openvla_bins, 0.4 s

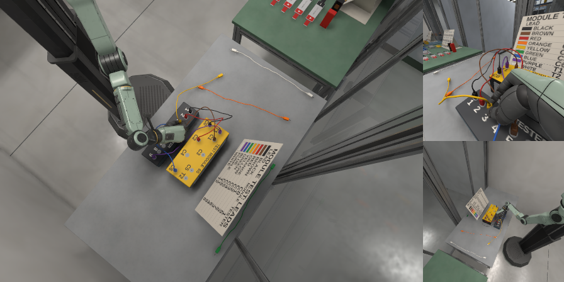R -150 -89 1244, 12 -41 90, 98 19 -4, 1, tips 16 39 149, 23 65 151, 8 54 75, -14 52 67. Base. Camera 1289, 0 -22 -98

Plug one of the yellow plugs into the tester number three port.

129 129 135 128 128 128 0 128 128 128 128 127 128 128 128 128 128 128 128 128 128 128
